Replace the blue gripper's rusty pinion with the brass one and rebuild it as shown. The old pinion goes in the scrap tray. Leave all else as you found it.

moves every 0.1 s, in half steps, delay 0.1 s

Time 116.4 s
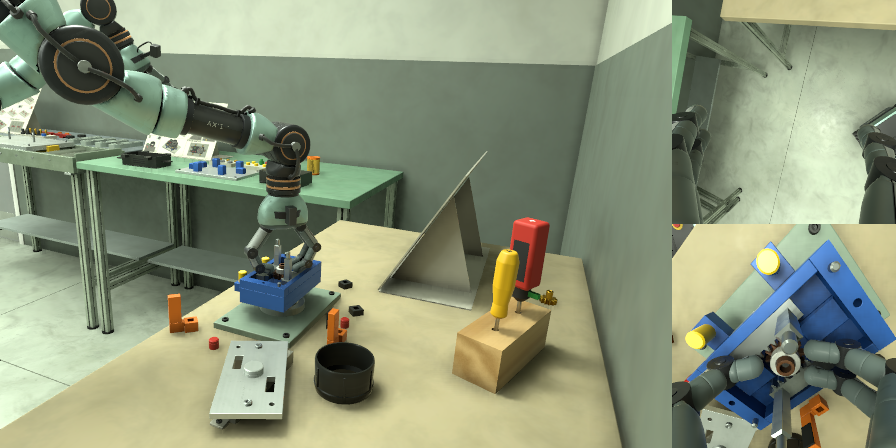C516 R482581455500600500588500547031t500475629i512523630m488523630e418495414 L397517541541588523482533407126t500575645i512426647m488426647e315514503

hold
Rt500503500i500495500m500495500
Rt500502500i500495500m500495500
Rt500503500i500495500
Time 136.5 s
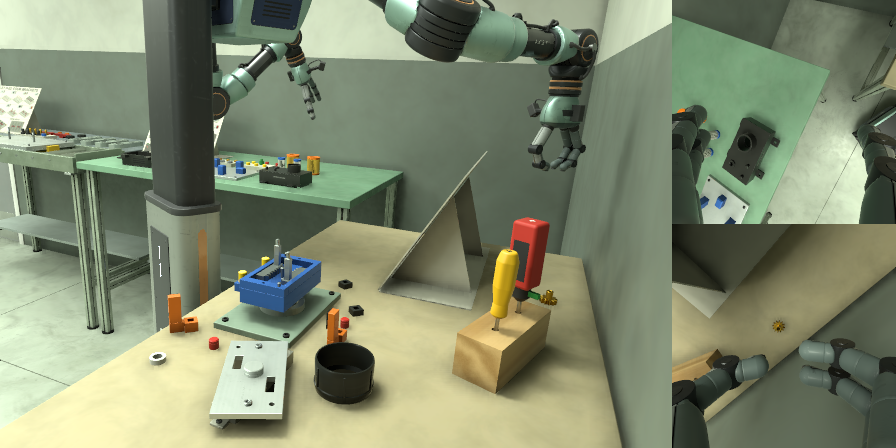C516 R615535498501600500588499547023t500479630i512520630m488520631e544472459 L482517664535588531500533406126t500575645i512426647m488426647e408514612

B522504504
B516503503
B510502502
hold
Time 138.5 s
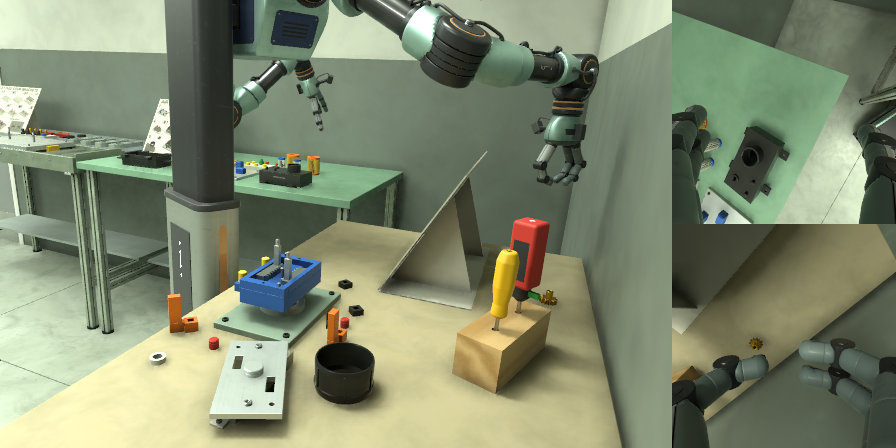C516 R623546509501600500588499548023t500479630i512520630m488520631e552483471 L488527673535588531501533406126t500575645i512426647m488426647e414523619

L497510500
hold
R497496500
hold
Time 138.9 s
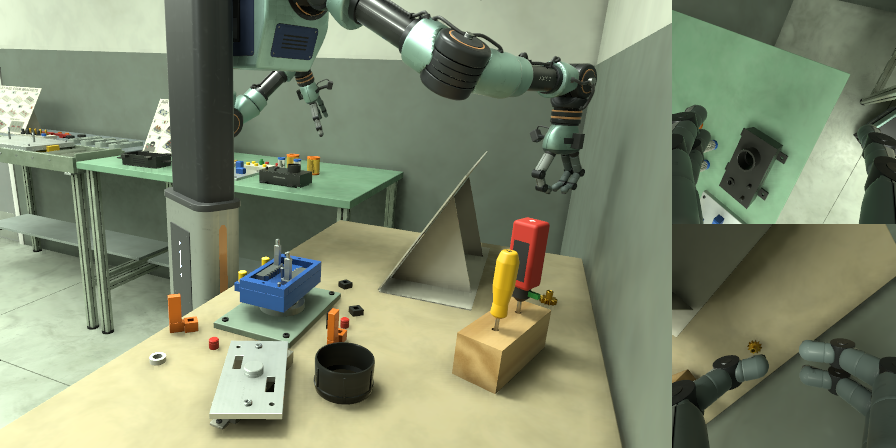C516 R622549509501600500588499548023t500479630i512520630m488520631e552487470 L488531673535588531501533406126t500575645i512426647m488426647e415528620

hold
R494526482
R488558463
R483584441
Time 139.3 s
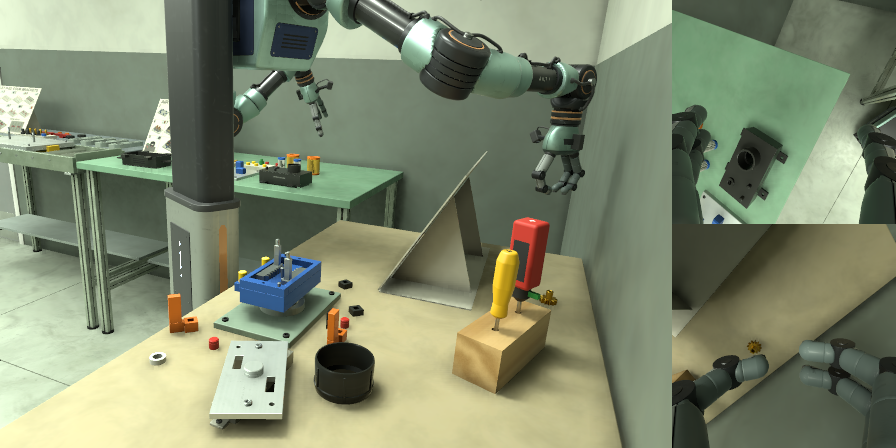C516 R622551508501600500588499548023t500479630i512520630m488520631e552487470 L488531673535588531501533406126t500575645i512426647m488426647e415528620

R478592427500502500500
R478594421
R479590423500500500500
R483584434
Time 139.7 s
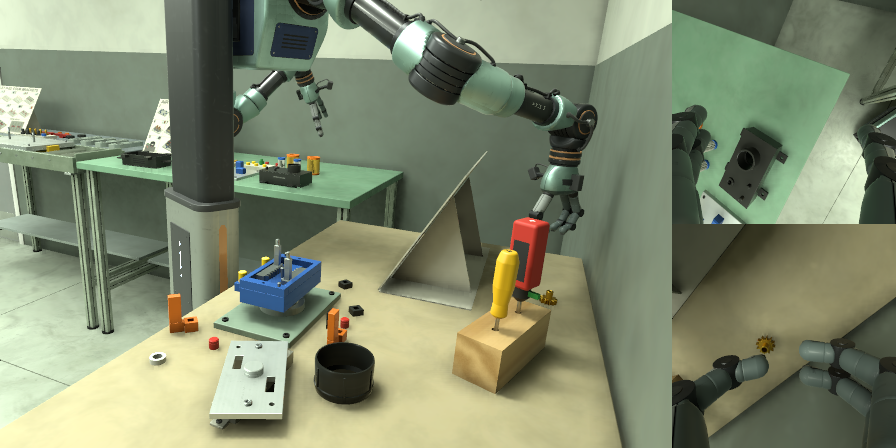C516 R619571493501600500588499548023t500479630i512520630m488520631e547490466 L488531673535588531501533406126t500575645i512426647m488426647e415528620

R487574452500500500500
R493558474
R494544488
R495522496
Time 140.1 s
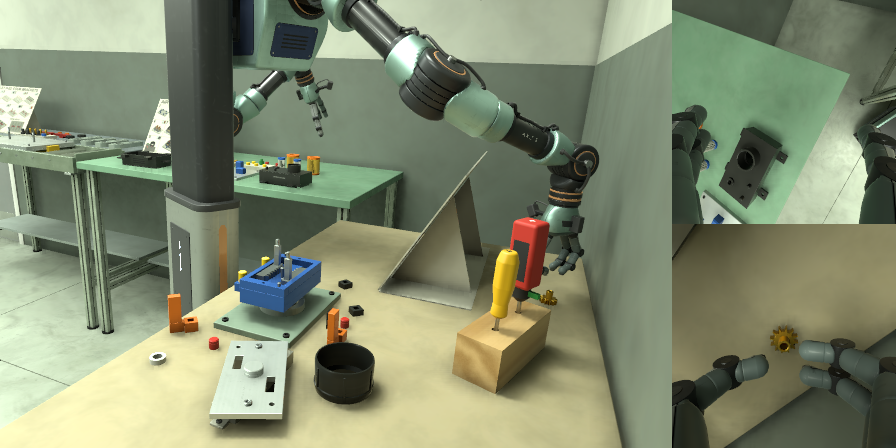C516 R616588482500600501588500548023t500479630i512520630m488520631e544497470 L488531673535588531501533406126t500575645i512426647m488426647e415528620

hold
hold
hold
R498508496
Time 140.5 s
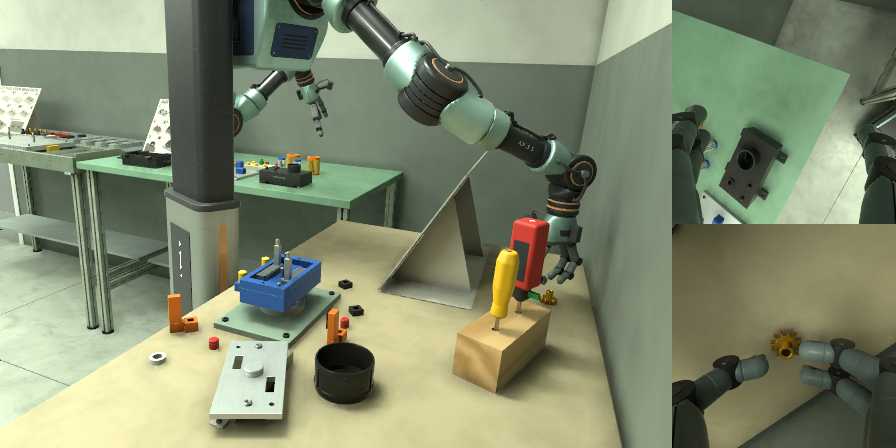C516 R616591482500600500588500548023t500479630i512520630m488520631e544499472 L488531673535588531501533406126t500575645i512426647m488426647e415528620

R501522493499502502500
R501526496
R500520500
R497518500
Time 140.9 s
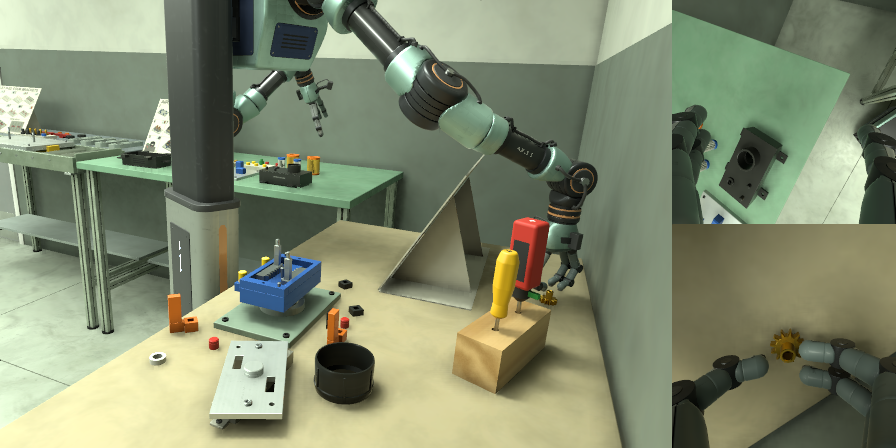C516 R616595481499600500588501547023t500479630i512520630m488520631e546501476 L488531673535588531501533406126t500575645i512426647m488426647e415528620

R497516500
R496510499
hold
hold
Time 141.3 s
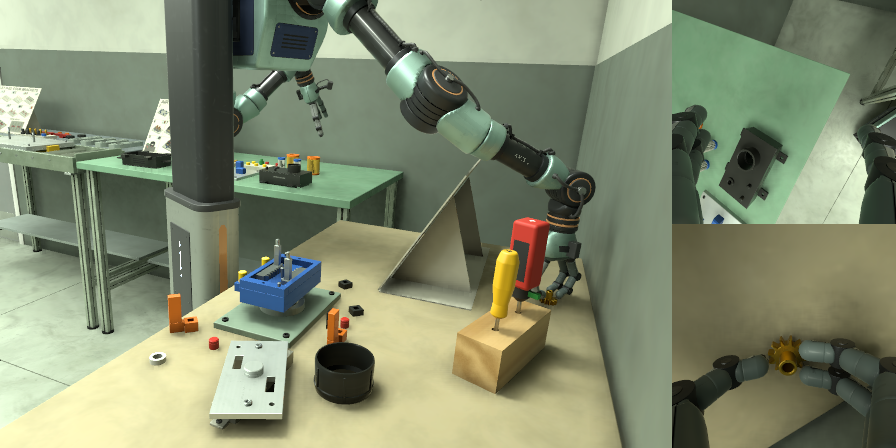C516 R616599481499600500588501547023t500479630i512520630m488520631e546502480 L488531673535588531501533406126t500575645i512426647m488426647e415528620

Rt500504500i500496500m500496500
Rt500505500i500495500m500495500
Rm500495500
Rt500503500i500495500m500495500
Rt500503500i500495500m500495500
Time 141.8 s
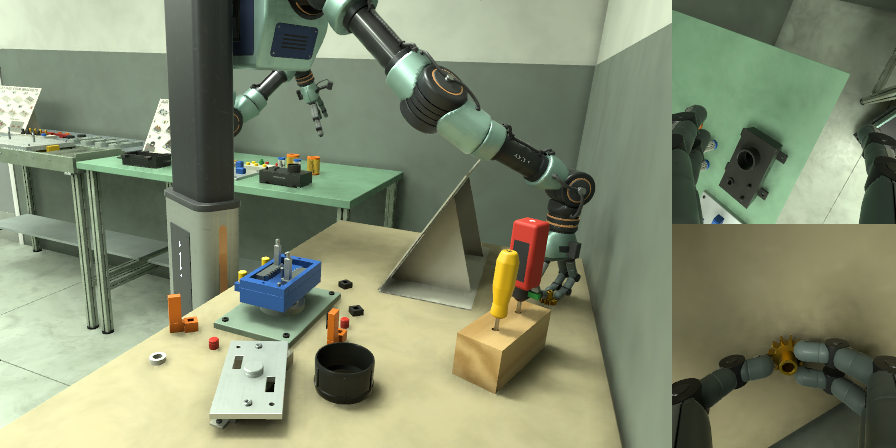C516 R616599481499600500588501547014t500484630i512515630m488515631e546502480 L488531673535588531501533406126t500575645i512426647m488426647e415528620

Rt500503500i500495500m500495500
Rt500504500i500495500m500495500
Rt500504500i500495500m500495500
Rt500504500i500495500m500495500
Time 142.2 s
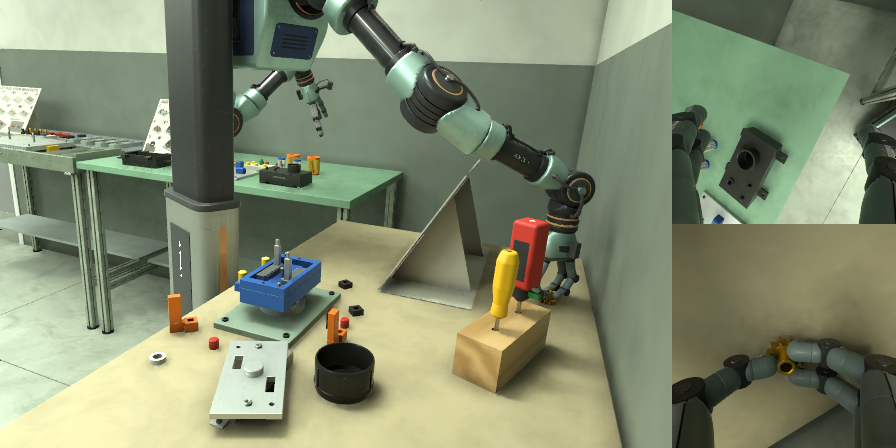C516 R616599481499600500588501547005t500487630i512510631m488510631e546502480 L488531673535588531501533406126t500575645i512426647m488426647e415528620

Rt500500499i500499499m500499499
Rt500502497i500499498m500498498
Rt500504496i500497497m500497497
Ri500497498
Rt500505498i500496499m500496498
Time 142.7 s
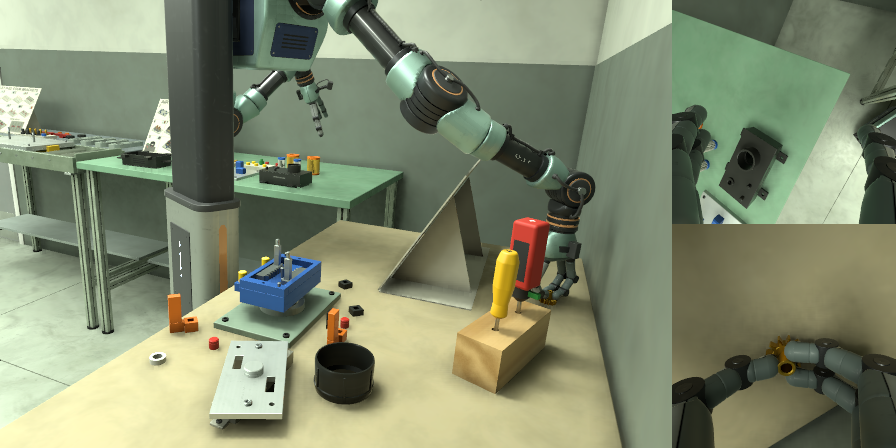C516 R616599481499600500588501547003t500488629i512509630m488508630e546502480 L488531673535588531501533406126t500575645i512426647m488426647e415528620

hold
Rm500496498
Ri500496498
R497496500m500495498
R498486499
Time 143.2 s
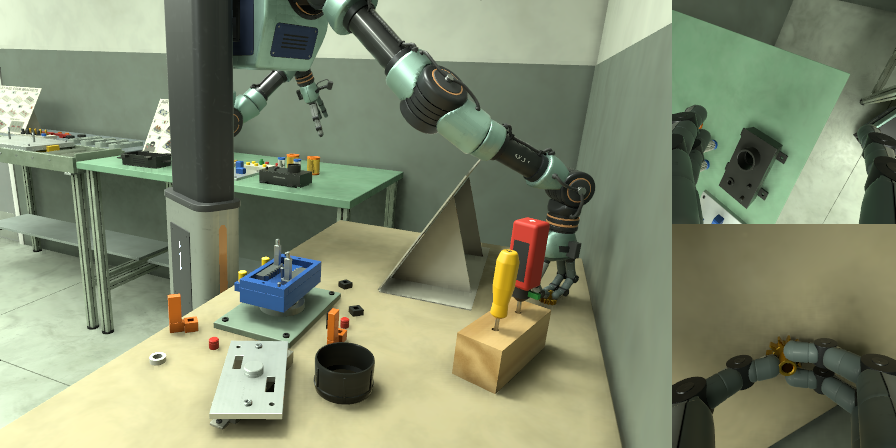C516 R616599481499600500588501547002t500489629i512508630m488508630e546502480 L488531673535588531501533406126t500575645i512426647m488426647e415528620

R499470502500500497500
R505448509
R510430523499500494500
R521410542498500493500
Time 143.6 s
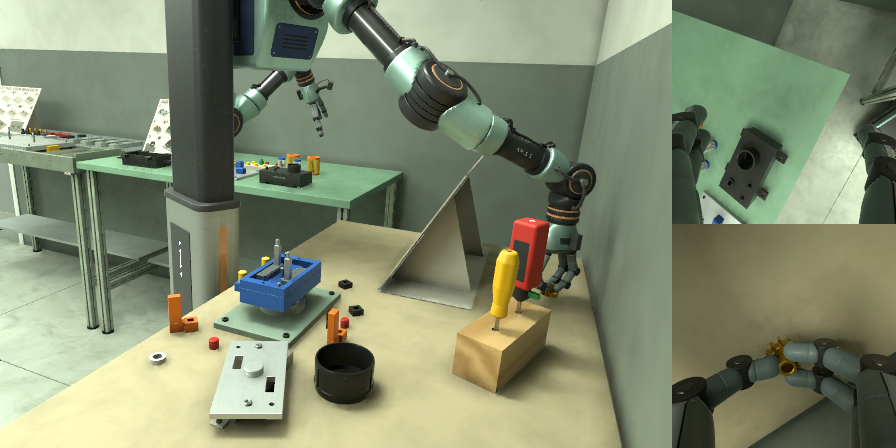C516 R617593481501600500588500547002t500489629i512508630m488508631e545500475 L488531673535588531501533406126t500575645i512426647m488426647e415528620

R527396559499500494500
R527392572501500496500
R524392577501498496500
R515394581501488496500
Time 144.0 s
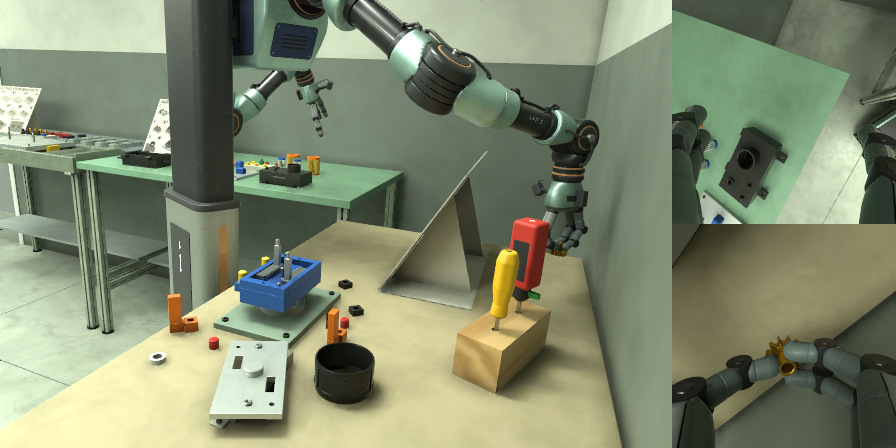C516 R623573493505600499588496547002t500489629i512508630m488508631e547493469 L488531673535588531501533406126t500575645i512426647m488426647e415528620

R507398579500478497500
R496394583500470497500
R483396583498464499500
R466402582498462499500
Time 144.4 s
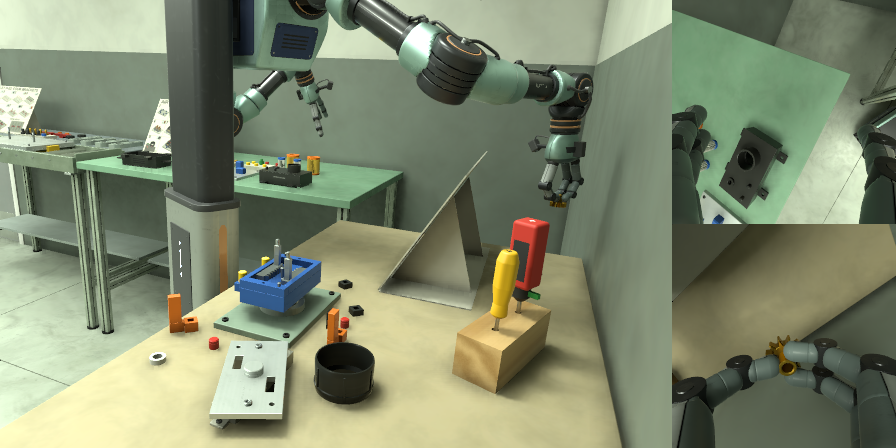C516 R625551510508600499581494559002t500489629i512508630m488508631e551489471 L488531673535588531501533406126t500575645i512426647m488426647e415528620

R450408580500464500500
R431416575499470502500
R413430569499478502500
R395446560502488501500
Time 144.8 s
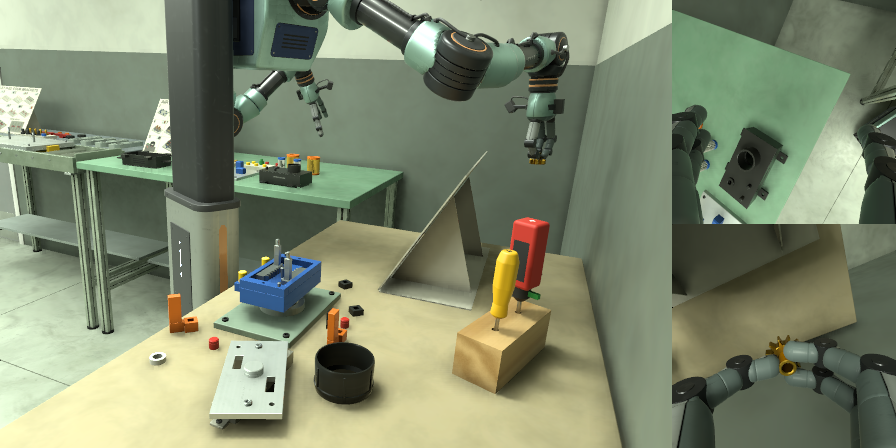C516 R616531527509600500563494578002t500489629i512508630m488507631e554487473 L488531673535588531501533406126t500575645i512426647m488426647e415528620

R386466548502498504500
R376486538 L496498499
R370504533502500504500
R373526522501500506500
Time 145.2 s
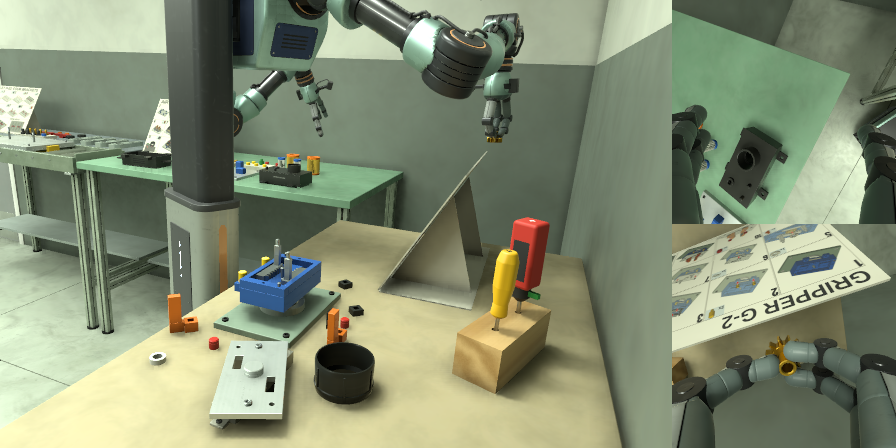C516 R589524540508600501559495581002t500489629i512508630m488507631e551487469 L488531673535588531501533406126t500575645i512426647m488426647e415528620

R379544515501500508500
R387564508
R399578502501502506500
R416594500499502507500
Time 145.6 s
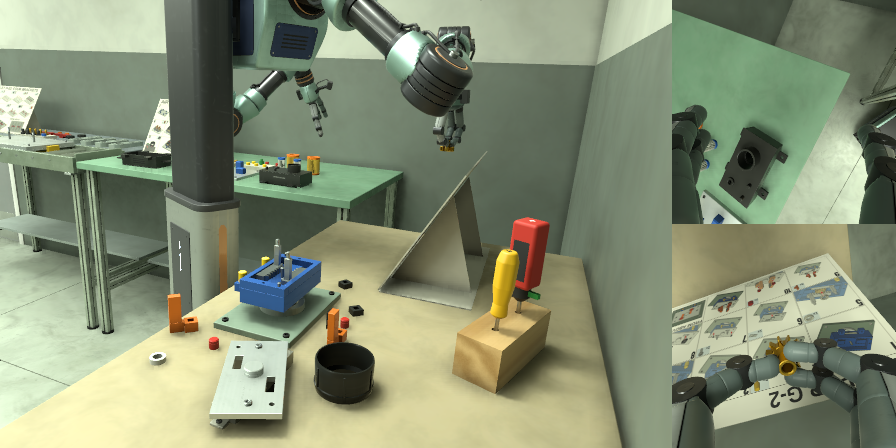C516 R566533543505600501558496581002t500489629i512508630m488507631e542497468 L487531673535588531501533406126t500575645i512426647m488426647e415528620

R433604498498500506500
R453598499498500503500
R471588498498500503500
R487570497
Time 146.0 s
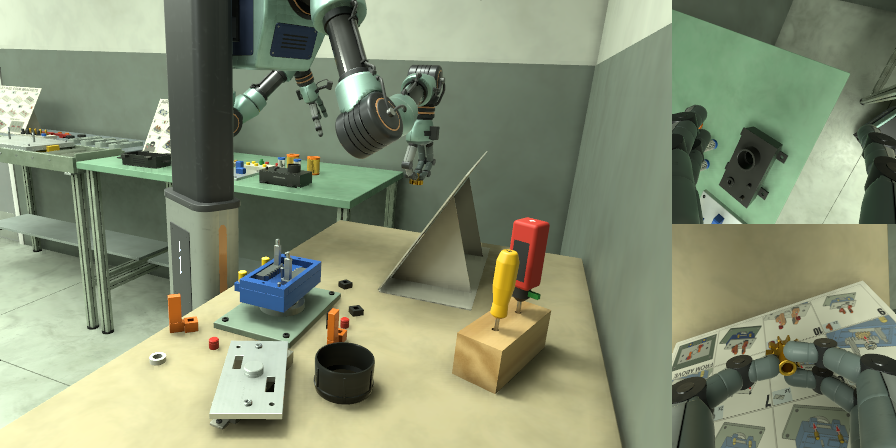C516 R552554543501600501559499581002t500489629i512508630m488507631e515517475 L487531673535588531501533406126t500575645i512426647m488426647e415528620

R496548499499500502500
R498524499
hold
hold
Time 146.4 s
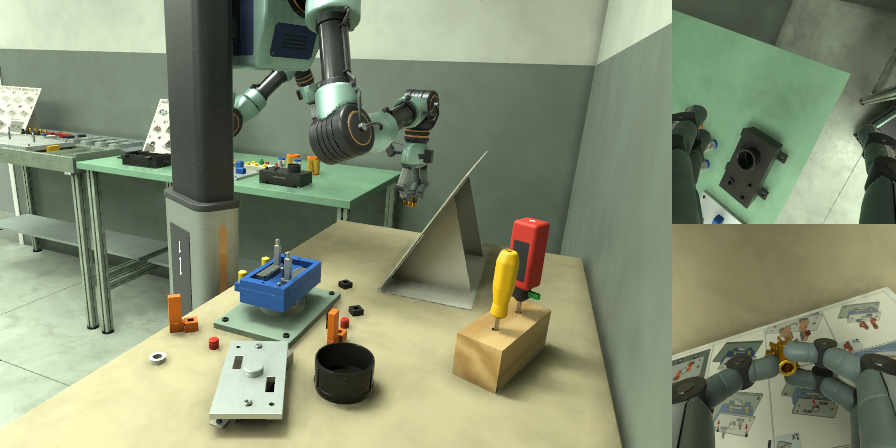C516 R550566542499600499559501581002t500489629i512508630m488507631e505521479 L488531673535588531501533406126t500575645i512426647m488426647e415528620

hold
R498494499 L498494499
R498480499e500484500 L498480499e502482501
R498464499e499466502 L498464499e499464502
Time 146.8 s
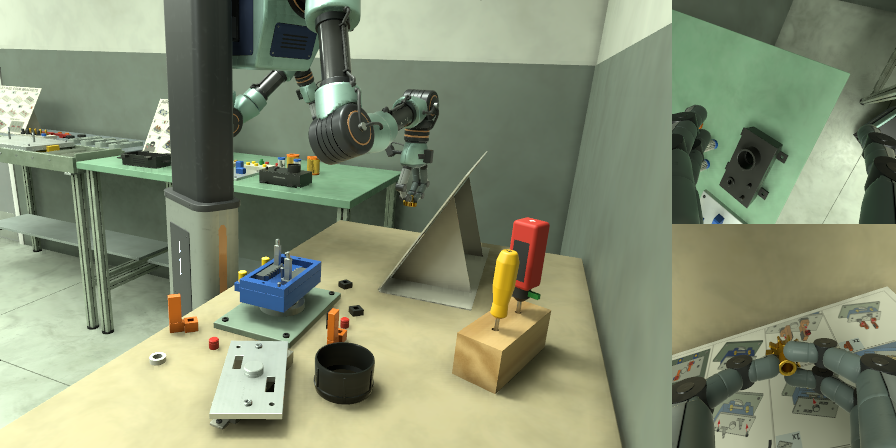C516 R550565542499600499559501581002t500489629i512508630m488507631e505520479 L487530673535588531501533406126t500575645i512426647m488426647e415528620

R498452499e500456500 L497452500e500456503
R496450499e504456498 L496450499e502458504
R498450499e503458500 L498450499e502458504
R498462499e498460503 L498462499e500458497
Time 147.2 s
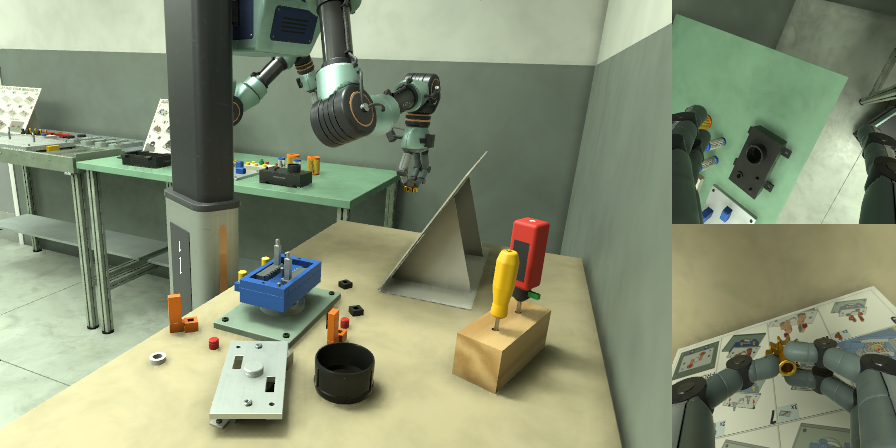C516 R550555542499600500559501581002t500489629i512508630m488507631e506512478 L487520673535588531501533406126t500575645i512426647m488426647e415520621

R498478499e493472502 L498480499e496470492
hold
hold
hold
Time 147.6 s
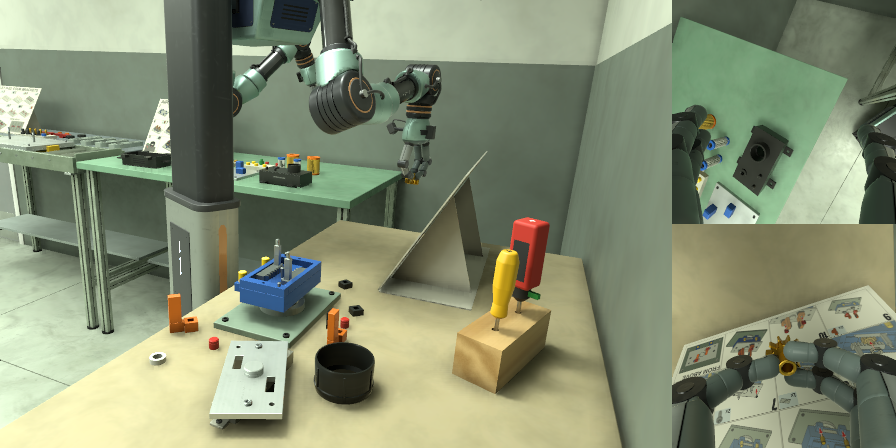C516 R550552542499600499559501581002t500489629i512508630m488507631e505506479 L487517673535588531501533406126t500575645i512426647m488426647e415514620

hold
hold
B497499496
R498498499 B489497485
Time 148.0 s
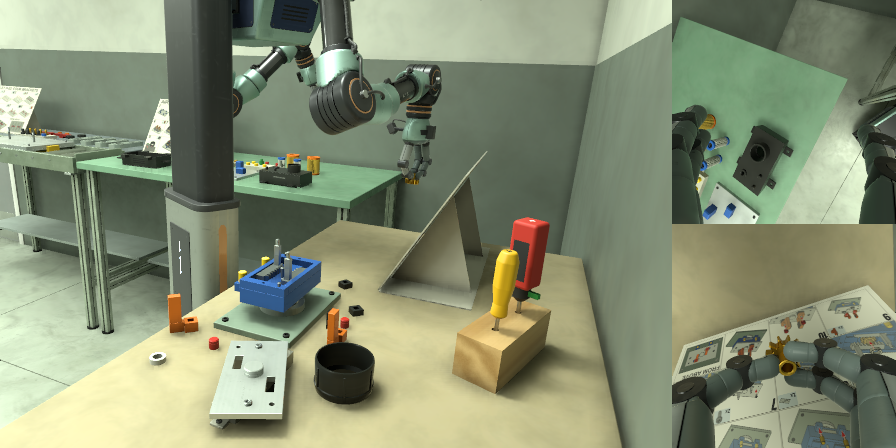C516 R550552542499600499559501580002t500489629i512508630m488507631e505506479 L488517673535588531501533406126t500575645i512426647m488426647e415514620

B478494471
B468492458
B460490447
B452488436
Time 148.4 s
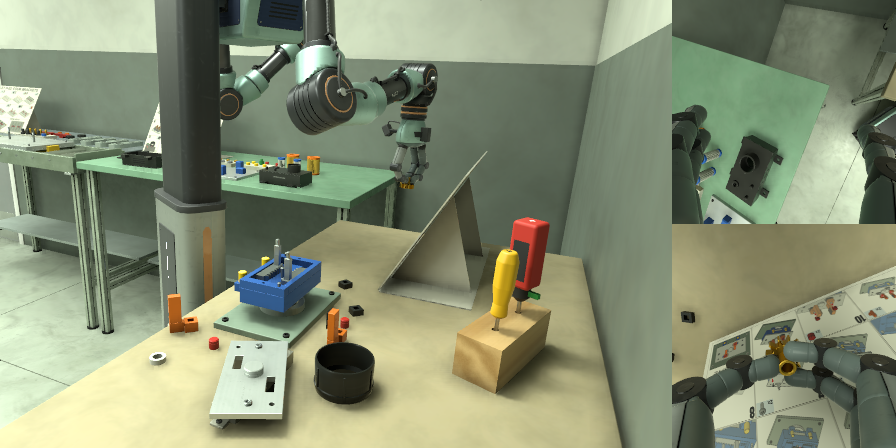C516 R543552524499600499567501574002t500489629i512508630m488507631e495506467 L494517660538588527492533406126t500575645i512426647m488426647e415514615

B448487431
B444487425
B445488426
L499500507 B444488424
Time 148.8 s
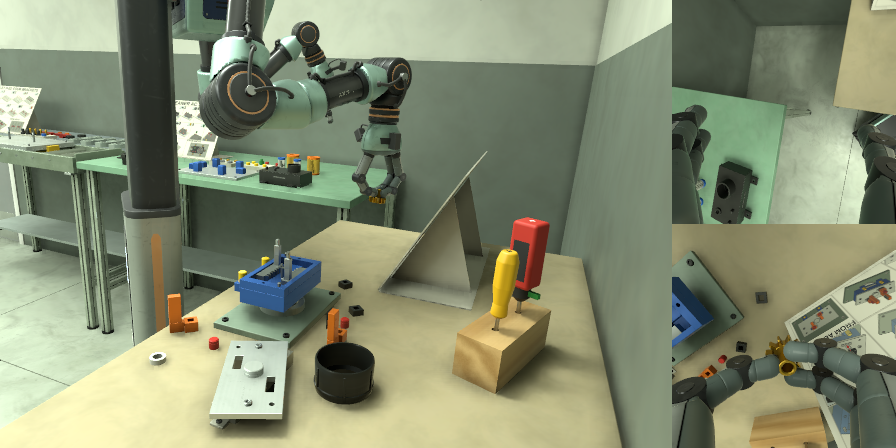C516 R522552484499600500581501559002t500489629i512508630m488507631e464506441 L502517628543588520473533410126t500575645i512426647m488426647e416514602

B447488428
B451489435
B458490443
B467491454
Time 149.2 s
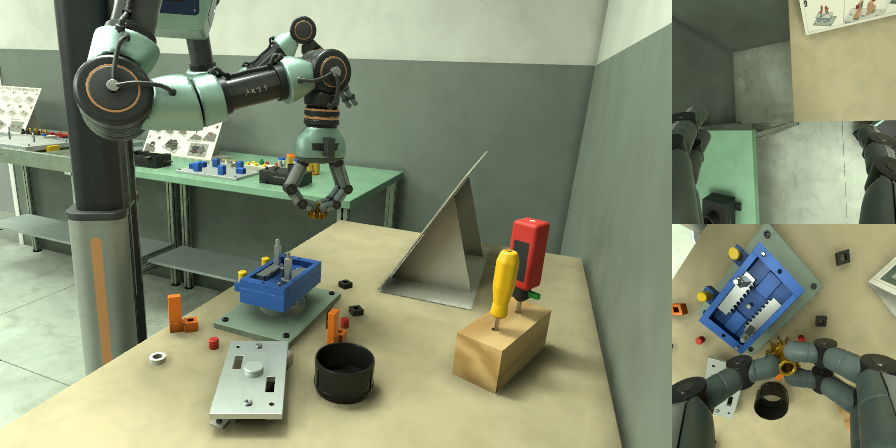C516 R493552452499600500591501541002t500489629i512508630m488507631e427506421 L503516597546588510455533417126t500575645i512426647m488426647e414514588

B476493467
B486496482
hold
hold
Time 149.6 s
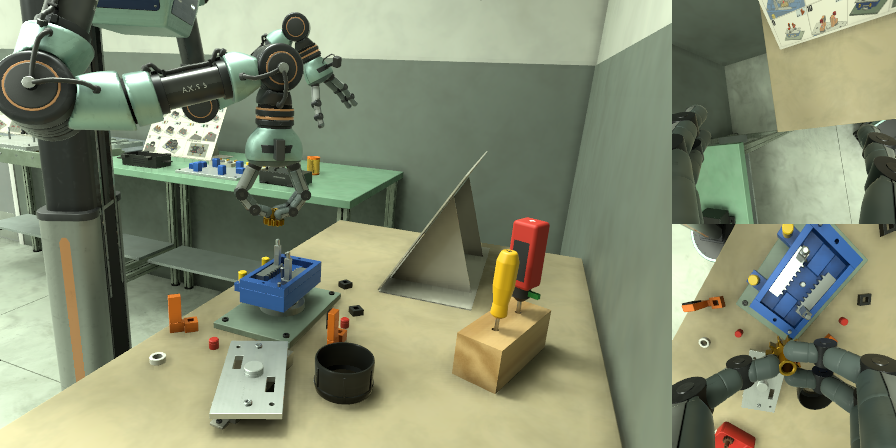C516 R479551440500600500594500533002t500489629i512508630m488507631e407506414 L501516584547588506448533422126t500575645i512426647m488426647e412514581

hold
hold
hold
hold
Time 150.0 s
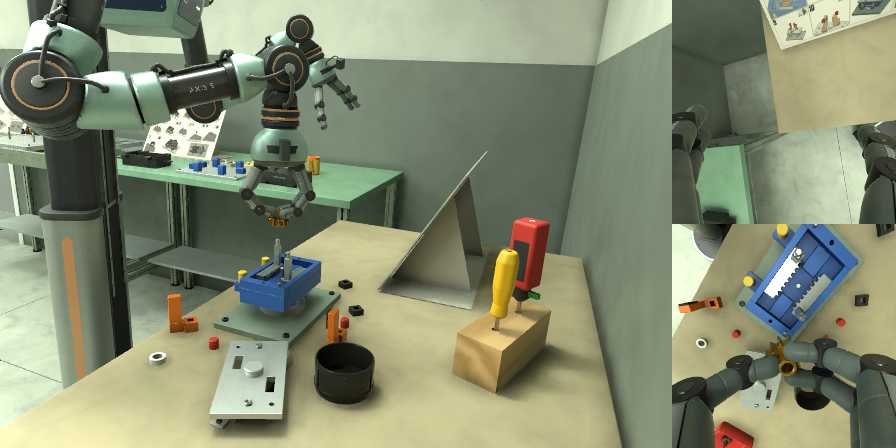C516 R481552441499600500594501533002t500489629i512508630m488507631e407506414 L503517585546588506448533421126t500575645i512426647m488426647e412514582

hold
hold
hold
hold
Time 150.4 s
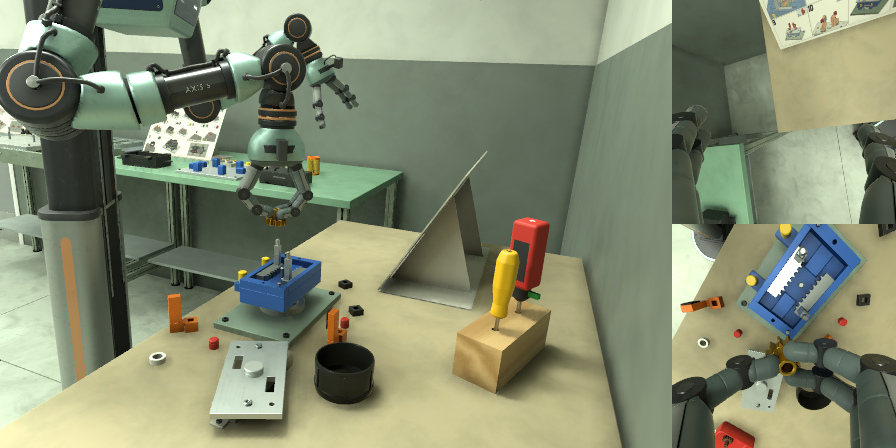C516 R480552441499600500594501533002t500489629i512508630m488507631e407506414 L502517584547588506448533421126t500575645i512426647m488426647e412514582

R496522525
R495546549
R495554565
R499552566
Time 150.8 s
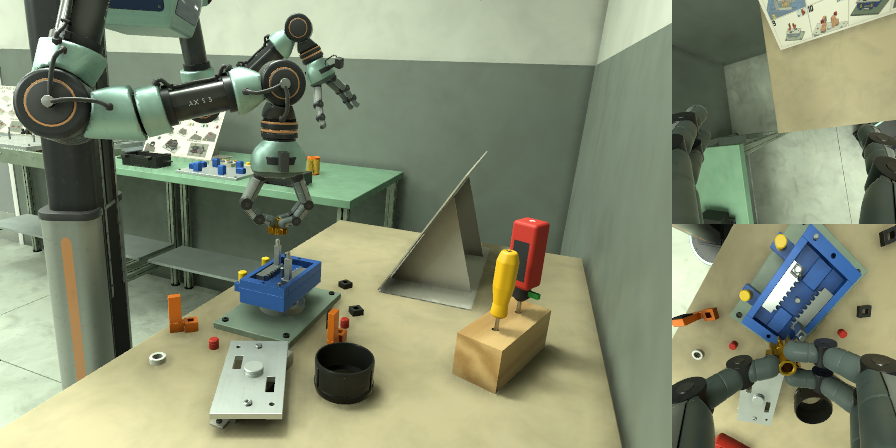C516 R480558447499600500594501533002t500489629i512508630m488507631e405510426 L502517584547588506448533421126t500575645i512426647m488426647e412514582

R501546544498498499500
R502538520
R500522503
hold
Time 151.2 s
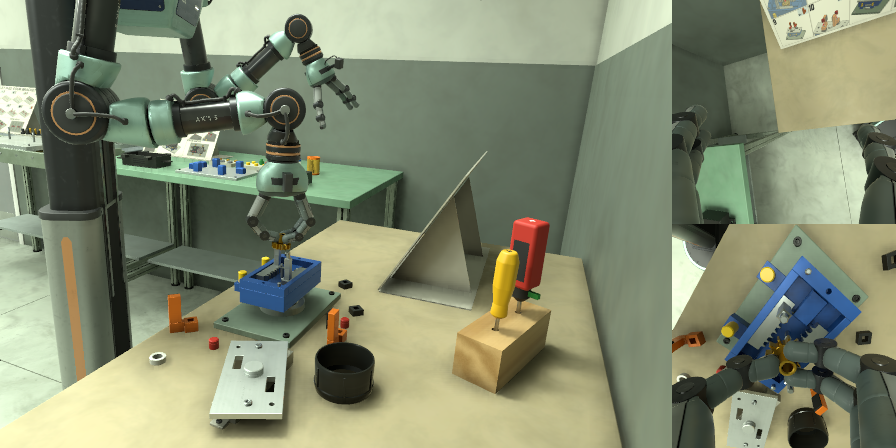C516 R481568456499600500594501534002t500489629i512508630m488507631e403513445 L502517585547588506448533421126t500575645i512426647m488426647e412514581

hold
hold
R500516500505498491500
R502534497506496482500
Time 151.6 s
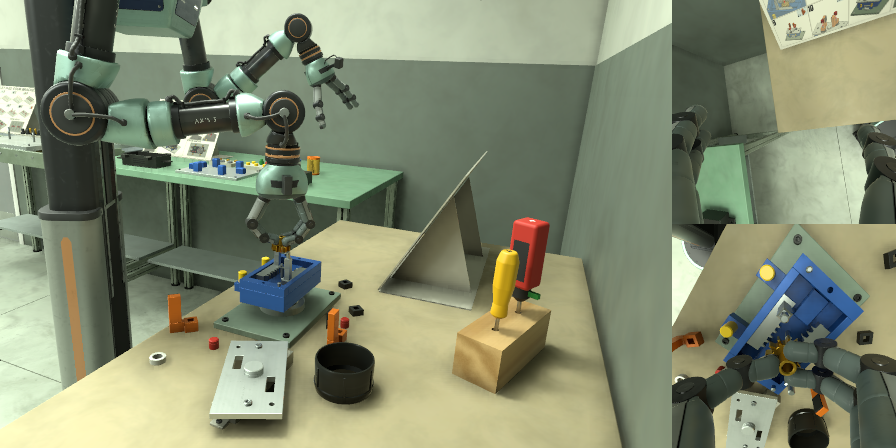C516 R481568456500600500594500534002t500489629i512508630m488507631e402513445 L502517585547588506448533421126t500575645i512426647m488426647e412514582

R499536494505496487500
R497528498
R498522499
R500522500
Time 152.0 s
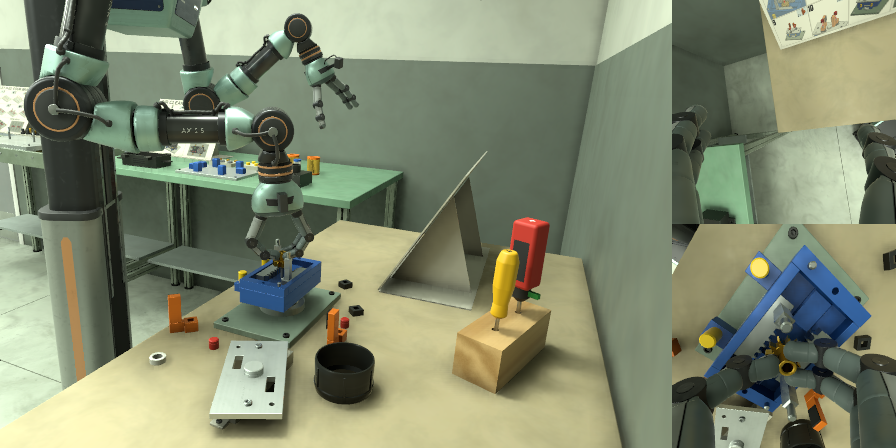C516 R481576455507600503593492536002t500489629i512508630m488507631e398512441 L502517584547588506448533421126t500575645i512426647m488426647e412514582

R500524500
R497526500
R497516500
hold
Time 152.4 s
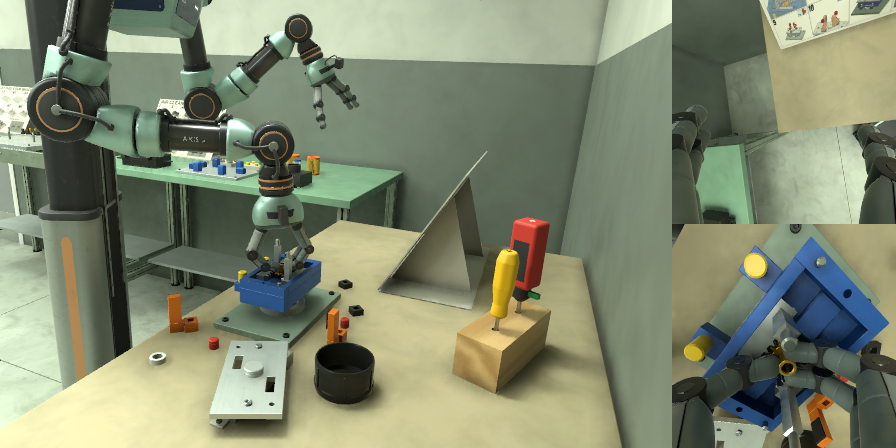C516 R481581455507600503593492536002t500489629i512508630m488507630e399512442 L502517585547588506448533421126t500575645i512426647m488426647e412514582

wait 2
Rm500496498
Rt500501499i500500499m500500499
Rt500496500i500506500m500506500
Rt500492500i500509500m500510500
Rt500492501i500509500m500510500
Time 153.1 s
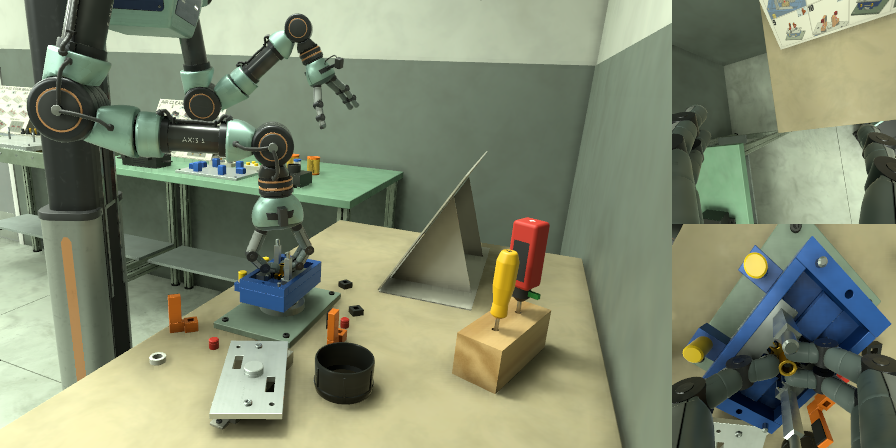C516 R481581455507600503593492536004t500488629i512509630m488509630e399512442 L502517585547588506448533421126t500575645i512426647m488426647e412514582

Rt500493502i500507500m500508500
Rt500494502i500503500m500503500
hold
R497498498
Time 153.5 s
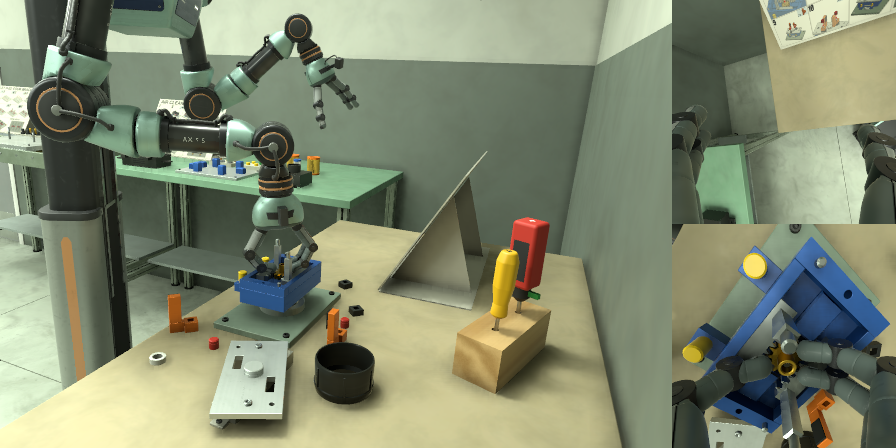C516 R481581455508600503593492536020t500482629i512518630m488518630e399512442 L502517585547588506448533421126t500575645i512426647m488426647e412514582

R497482498
R498466499
R498472499t500501500
Rt500502499
